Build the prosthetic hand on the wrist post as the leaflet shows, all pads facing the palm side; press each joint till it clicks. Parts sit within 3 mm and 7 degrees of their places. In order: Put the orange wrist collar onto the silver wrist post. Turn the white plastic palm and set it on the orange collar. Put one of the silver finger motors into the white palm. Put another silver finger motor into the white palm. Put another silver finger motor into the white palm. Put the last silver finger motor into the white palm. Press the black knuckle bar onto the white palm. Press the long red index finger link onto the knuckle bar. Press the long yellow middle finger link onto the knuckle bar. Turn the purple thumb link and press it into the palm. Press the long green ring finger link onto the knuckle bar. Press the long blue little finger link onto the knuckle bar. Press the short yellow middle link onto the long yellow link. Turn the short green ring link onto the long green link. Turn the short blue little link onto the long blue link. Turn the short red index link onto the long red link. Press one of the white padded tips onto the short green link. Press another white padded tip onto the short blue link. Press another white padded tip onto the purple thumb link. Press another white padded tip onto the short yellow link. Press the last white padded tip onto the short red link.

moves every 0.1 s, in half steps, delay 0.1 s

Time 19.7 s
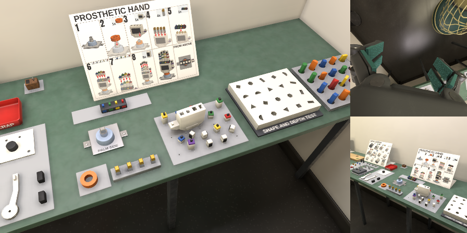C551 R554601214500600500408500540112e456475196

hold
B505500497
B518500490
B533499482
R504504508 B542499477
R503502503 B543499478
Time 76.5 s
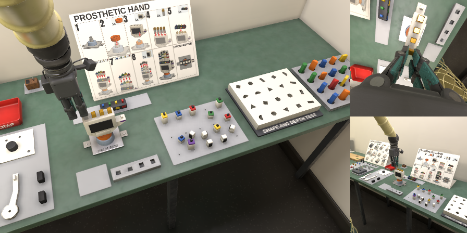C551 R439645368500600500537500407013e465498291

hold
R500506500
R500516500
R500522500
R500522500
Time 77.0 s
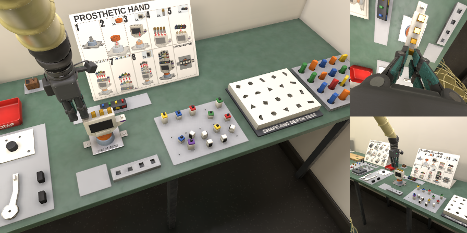C551 R439648368500600500537500407013e464499293

R500516500
R500512500
hold
hold
hold
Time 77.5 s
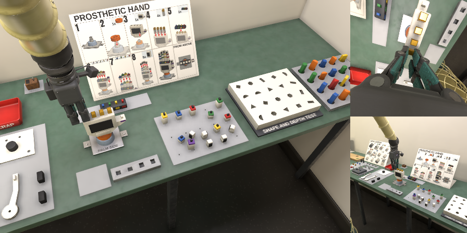C551 R439651368500600500536500407013e464500295

R498500499500500500514
R498500499500500500513
hold
R500500500
R499492502
R501478504
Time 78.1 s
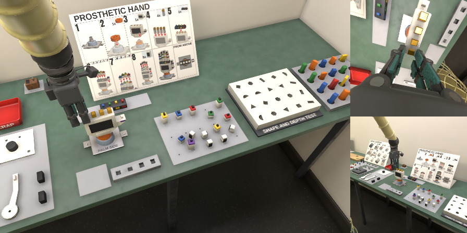C551 R439651368500600500536500407026e464500295

R506466519
R514458543
R525466571500500500519
R532486593
R536512600500502500500
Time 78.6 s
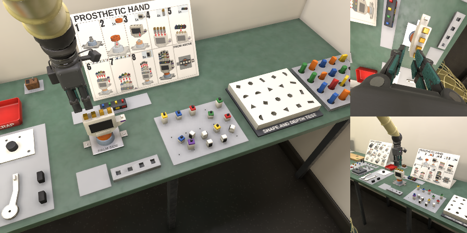C551 R443642380500600500536500407034e468503297

R536530600
R532552588500502500500
R525574573502504501500
R517590553
R510592531
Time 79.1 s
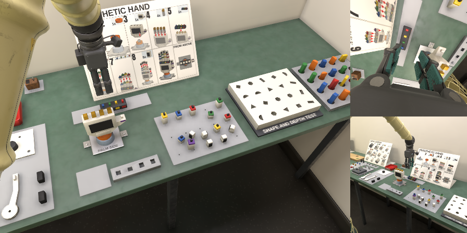C551 R452655403500600499534499406045e471522314

R505580515
R500558506
R497538501
R498522499
R498512499
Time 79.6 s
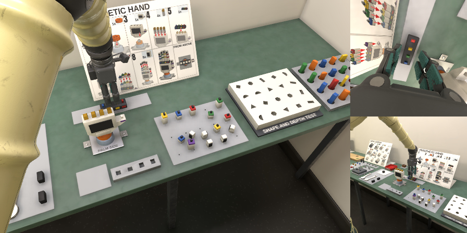C551 R453672406500600500534500406045e470531321

hold
hold
hold
hold
R501500498
R503500497
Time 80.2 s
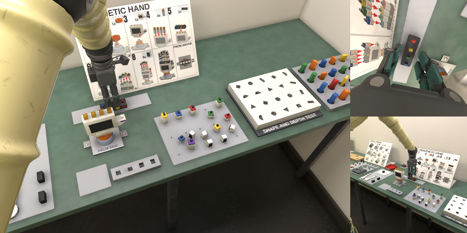C551 R453673406500600500534500406045e470531321

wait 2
R498498499
hold
R498500499
R500506500
R500514500
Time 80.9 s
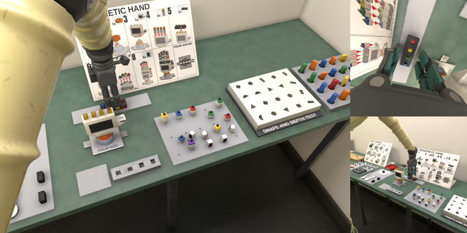C551 R453673406500600500534500406045e470532321

R500524500e490512511
R500528500e489516513
R498526499e494516511
R501522498e498514510
R500514500e498508506
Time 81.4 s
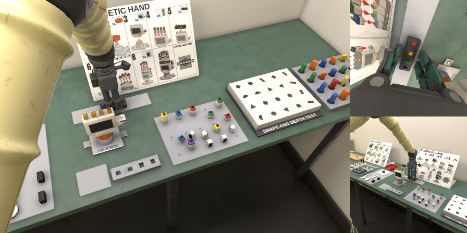C551 R453679406500600500534500406045e468535324

R499508502e499506504
R497504501e499504502
R498500499
hold
R500498500500500500478
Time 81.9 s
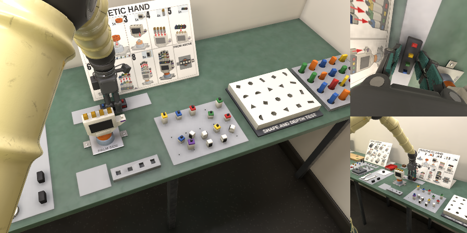C551 R453681406500600500534500406045e468536324

hold
hold
R501500498
hold
hold
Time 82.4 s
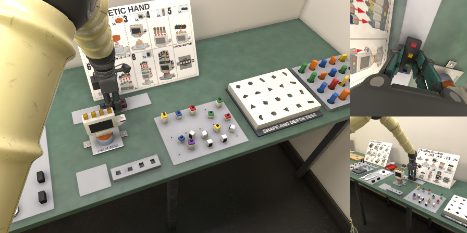C551 R453681406500600500534500406032e469536324

hold
hold
hold
R497500501
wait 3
R498486499
R496468499
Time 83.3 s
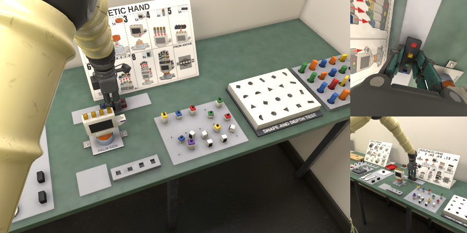C551 R453680406500600500534500406032e468536324

R498438495
R498416487
R498402476
R496400464
R495406449
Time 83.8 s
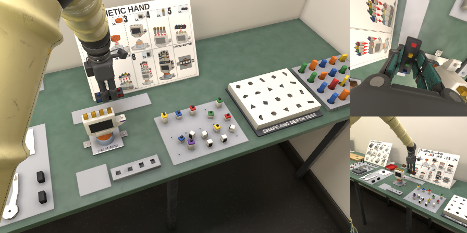C551 R452659401500600501534501406032e470521313

R496414435498498499500
R498426418
R496440411498498499500
R496460411
R495480420
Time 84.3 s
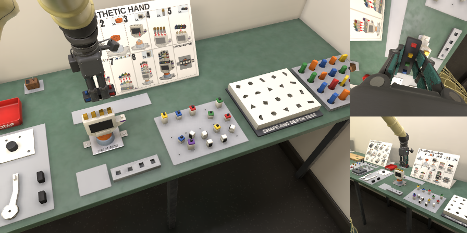C551 R451641381500600501535501406032e473502293

R497504444
R498520470498498499500
R498522489
R498516495
hold
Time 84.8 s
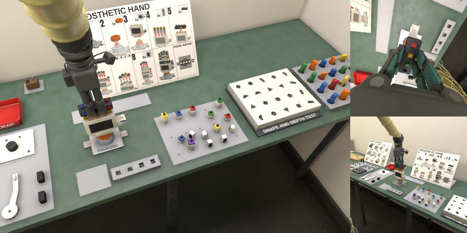C551 R451644373500600500536500407032e472500291

hold
R500500500
R499500502
hold
hold
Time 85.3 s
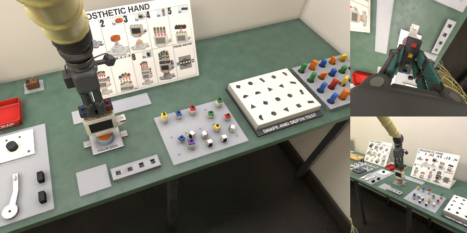C551 R451644373500600500536500407032e472500291

hold
R498500499
hold
R498504499
R501506498
R501508498
R500508500
R500508500
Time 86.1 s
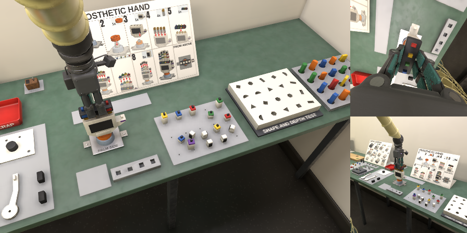C551 R451646372500600500536500407032e472501292

R500508500
hold
hold
hold
R498508499
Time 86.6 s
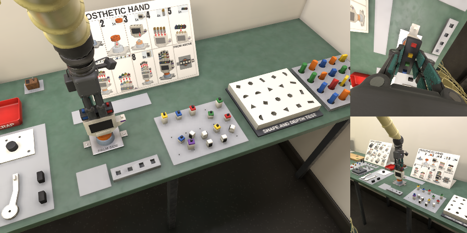C551 R451647372500600500536500407032e472501293

R500518500
R500518500
R500512500
hold
R497512501
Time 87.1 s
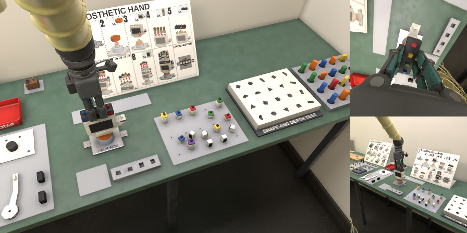C551 R451649372500600500536500407032e472503294

hold
hold
R498508499500500500514
R498504499500500500512
hold
R500494500
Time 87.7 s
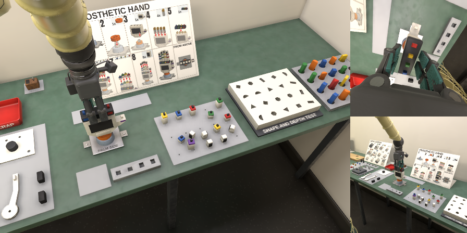C551 R450650373500600500536500407044e472503294

R503482499
R509470503
R530460511
R555456520
R578472531
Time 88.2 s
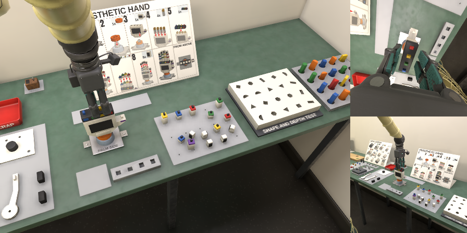C551 R457642375500600500536500407044e477501290

R593494538500500500487
R600514541
R603522539
R603526539e546542519
R601528539
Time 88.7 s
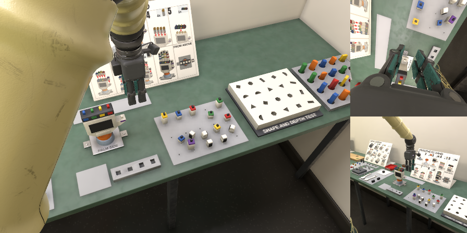C551 R484645385499600500536500407031e492511292

R597532537
R597536537
R595542537
R590550535
R576556530
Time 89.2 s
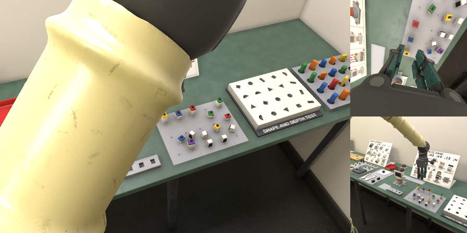C551 R510656395499600500536500407031e505526298

R559560526
R536552517
R516540508
R504524501
R498514499
